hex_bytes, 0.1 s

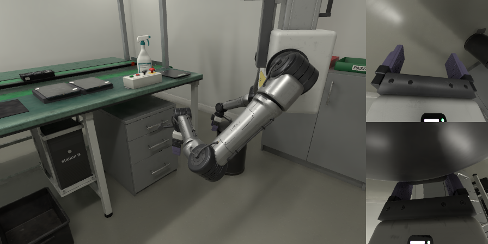R 226 782 1587, -31 95 3, -7 1 -100, 74. L -23 568 951, -7 99 14, 37 -11 92, 94. Base. Camera 1156, -1 42 91, 100 2 0

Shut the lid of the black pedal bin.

80F80283880C8297FC441800800800800800800000800800800
